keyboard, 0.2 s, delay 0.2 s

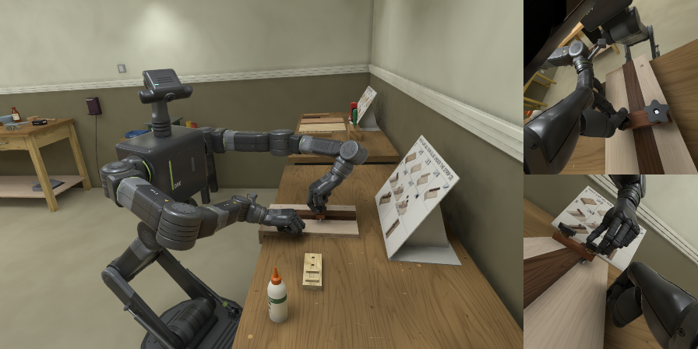R 84 589 932, 54 84 0, 83 -53 -16, 0, tips 21 44 80, 17 50 125, 6 44 75, -10 40 67, -23 39 60. L 166 528 987, 0 100 1, 99 0 14, 0, tips 47 -48 115, 20 -65 125, 7 -61 124, -10 -41 60, -22 -41 55. Base. Camera 1466, -3 37 93, 100 7 0

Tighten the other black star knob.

R> a1 L> a1 r1 z64 thumb -9 12 -2 index 0 3 1 ring 0 0 2
